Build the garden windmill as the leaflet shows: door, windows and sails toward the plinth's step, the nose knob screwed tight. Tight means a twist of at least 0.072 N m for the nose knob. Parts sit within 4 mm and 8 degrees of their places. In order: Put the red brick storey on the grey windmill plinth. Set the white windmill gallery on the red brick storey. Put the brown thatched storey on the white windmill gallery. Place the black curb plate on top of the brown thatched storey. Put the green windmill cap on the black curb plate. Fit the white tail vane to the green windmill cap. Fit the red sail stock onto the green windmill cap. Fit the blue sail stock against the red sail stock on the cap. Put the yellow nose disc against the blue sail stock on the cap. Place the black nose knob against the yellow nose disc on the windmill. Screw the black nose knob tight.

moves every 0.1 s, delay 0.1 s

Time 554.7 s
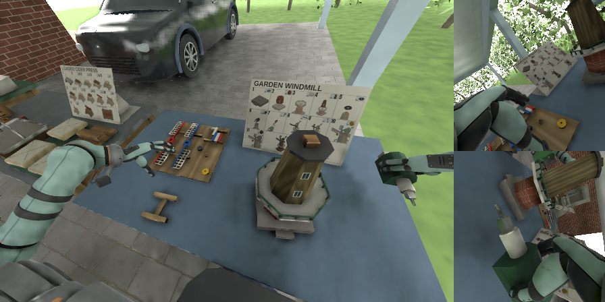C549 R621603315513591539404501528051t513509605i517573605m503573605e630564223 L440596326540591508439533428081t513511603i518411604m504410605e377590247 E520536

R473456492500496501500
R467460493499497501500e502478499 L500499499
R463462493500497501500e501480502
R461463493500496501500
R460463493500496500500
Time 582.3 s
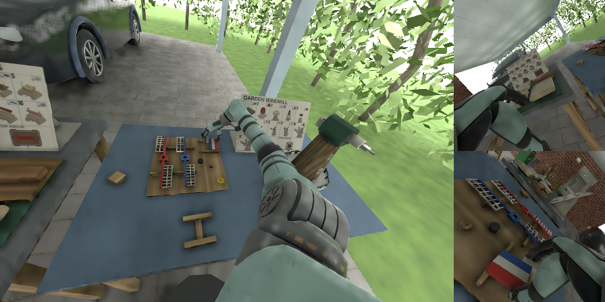C543 R508625401502600500402502481049t513507604i518568605m504569605e557584344 L394597196503591541554533422081t513511603i518411604m504410605e453591114 E444536

R501476499e498475498 L501477498501500501500e499459489
R502472498e496471499 L502473498e498457490
R501472498e495472499 L501474498e496460492
R500475499e494473499 L500475499e496463494
R500478500e494474499 L500478500e497466496
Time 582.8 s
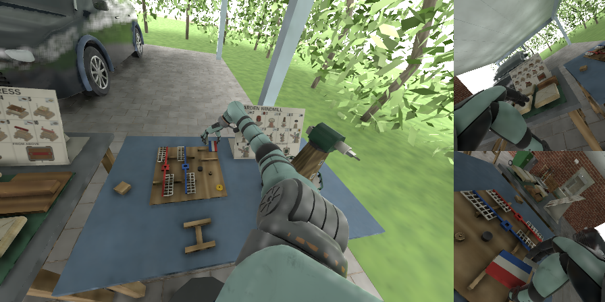C541 R501625405501600501402501481049t513507604i518568605m504569605e550584347 L388597199502591541554534423081t513511603i518411604m504410605e447582112 E444536

R500480500e493475499 L500480500e497469497
R500481499e492476498 L500481499e497471497
R501486499e491477498 L500486499499500500500e498473498
R500493499500500499500e491486499 Le497481499
hold
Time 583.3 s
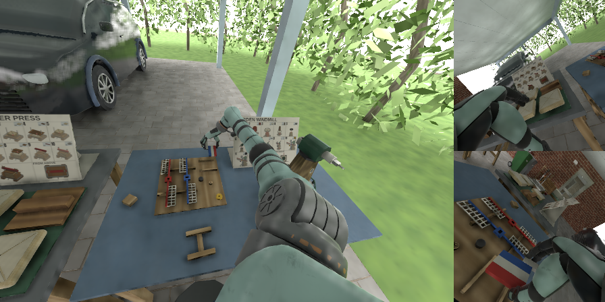C540 R494629410501600501402501481049t513507604i518568605m504569605e540584350 L382601203502591541554533423081t513511603i518411604m504410605e441578114 E444536

hold
hold
hold
R502492499
R501486498
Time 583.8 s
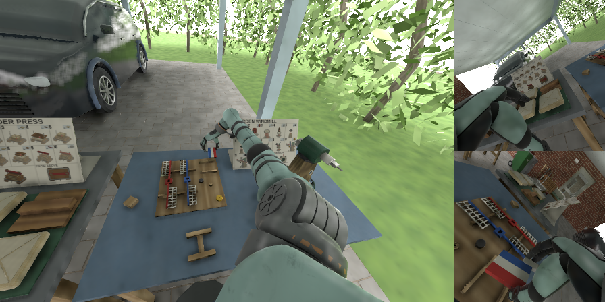C540 R493630410502600500402502481049t513507604i518568605m504569605e539584350 L381602203502591540554533423081t513511603i518411604m504410605e440578114 E444536

R501476498
R501466499
R501458499
R501453500
R502450500
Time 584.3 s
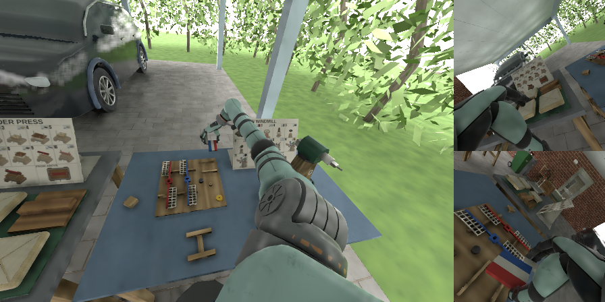C540 R493615410502600501402502481049t513507604i518568605m504569605e542579352 L381602203502591540554533423081t513511603i518411604m504410605e440578114 E444536

R501449499
R500448499
R500447498
R501448498
R502450498
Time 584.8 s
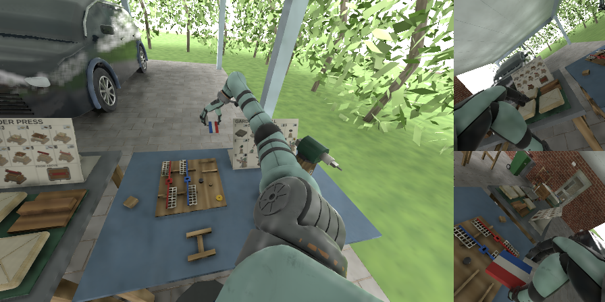C540 R493588410502600501402502481049t513507604i518568605m504569605e542565356 L381602203502591540554533423081t513511603i518411604m504410605e440578114 E444536

R501456498
R501463499
R501473500
R500484499
R500492499
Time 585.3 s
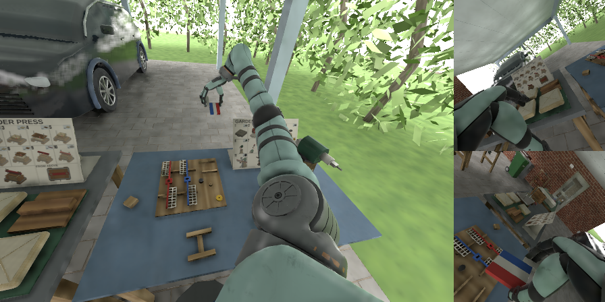C540 R494566410502600500402502481049t513507604i518568605m504569605e538551357 L381602204502591540554533423081t513511603i518411604m504410605e440578114 E444536

R501496499
hold
hold
B500500499
B497495490
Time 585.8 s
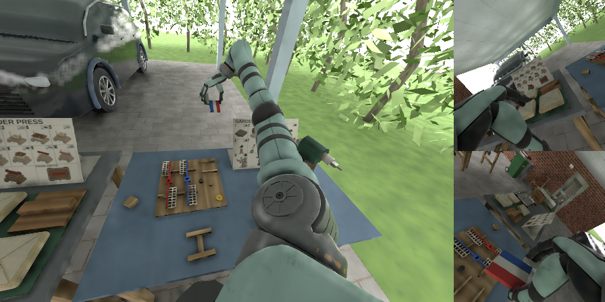C540 R494565410502600500402502481049t513507604i518568605m504569605e537550357 L381601203502591540554533423081t513511603i518411604m504410605e440578114 E444536

B491487473
L504496501500500500500 B485480457
B482475446
B481473444
B483475449
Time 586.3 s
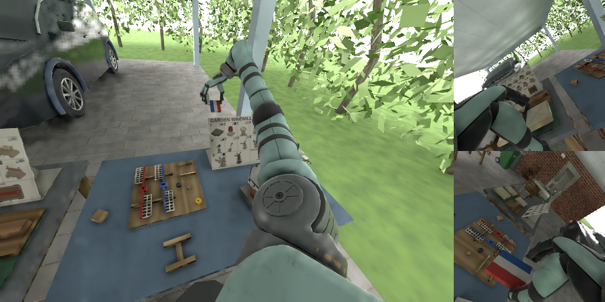C540 R494564410502600501402502481049t513507604i518568605m504569605e533550357 L382601204502591541554533423081t513511603i518411604m504410605e441577111 E444536

B487482461
B493491479
B497494488
B496489479
B493479463
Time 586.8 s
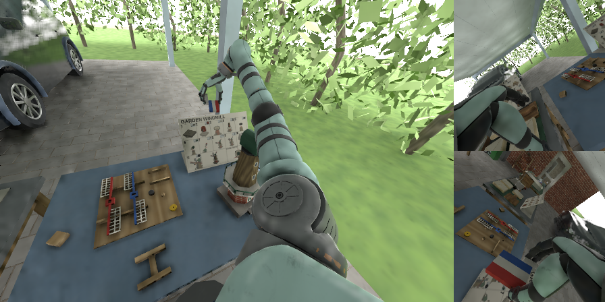C540 R493564409502600501402502481049t513507604i518568605m504569605e536550357 L381601203502591541555533423081t513511603i518411604m504410605e439578114 E444536

B490472451
B488469445
B488470447
B491475457
L496502494 B495485473
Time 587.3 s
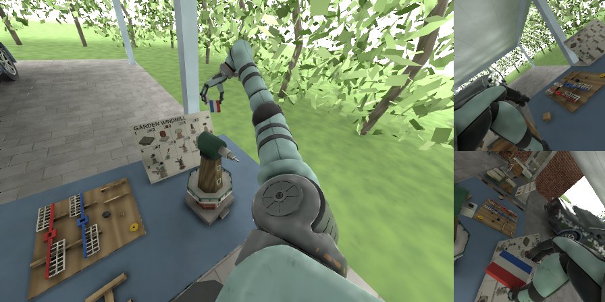C540 R494565409501600500402501481049t513507604i518568605m504569605e533550354 L381600203502592540554533423081t513511603i518411604m504410605e439577110 E444536

B498493487
B499490484
B499480468
B498472455
B497469451
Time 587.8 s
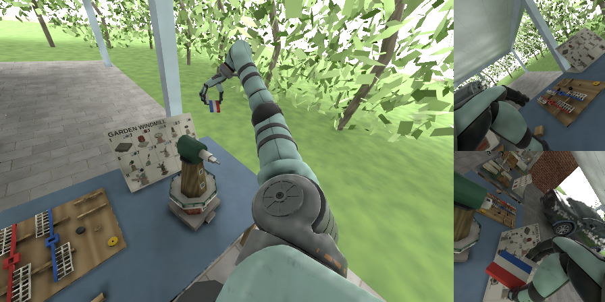C539 R494563410502600501402503481049t513507604i518568605m504569605e536550359 L382603204503591541555533423081t513511603i518411604m504410605e444578114 E444536

B497471455
B499480469
B500491485
B502491485
B505482472
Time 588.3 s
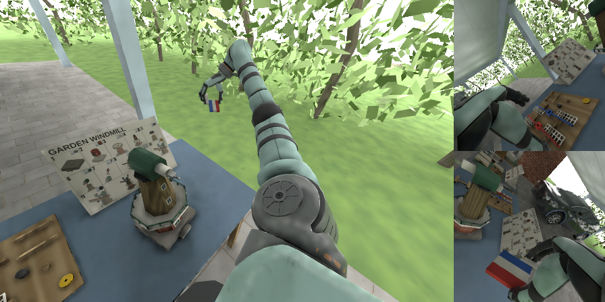C540 R493565409501600500402501481049t513507604i518568605m504569605e535550355 L381601202502591540554533423081t513511603i518411604m504410605e439578112 E444536

B507475461
B507475461
B505482473
hold
hold
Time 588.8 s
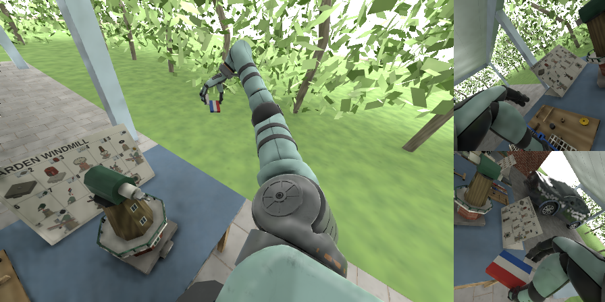C540 R494566409501600499402501481049t513507604i518568605m504569605e536550353 L381601203502592540554532422081t513511603i518411604m504410605e439577111 E444536

hold
hold
hold
hold
hold
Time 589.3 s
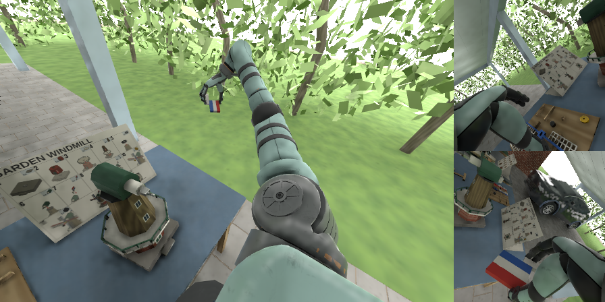C540 R494564410502600501402502481049t513507604i518568605m504569605e537550358 L382602204503591541555533423081t513511603i518411604m504410605e440578115 E444536

hold
hold
hold
R499499497499502501500
R497500496498504501500
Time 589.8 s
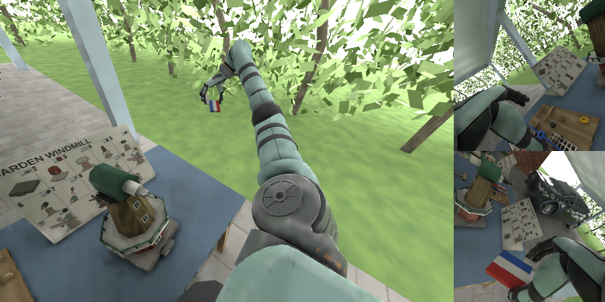C540 R493564410501600500402501481049t513507604i518568605m504569605e537550357 L382602204502591541555533423081t513511603i518411604m504410605e440578114 E444536

R495501492497507502500
R493501487495510504500
R491501483493512505500
R489502480492514506500
R488502480492515506500
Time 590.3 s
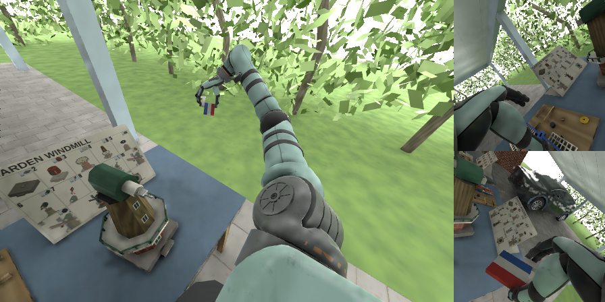C540 R489566403495600492400495500049t513507604i518568605m504569605e545556356 L381601203502591541555533423081t513511603i518411604m504410605e440578114 E444536

R488502481491515505500
R487502481490514505500
R486502481490514504500
R486501481489514504500
R487500481489514504500
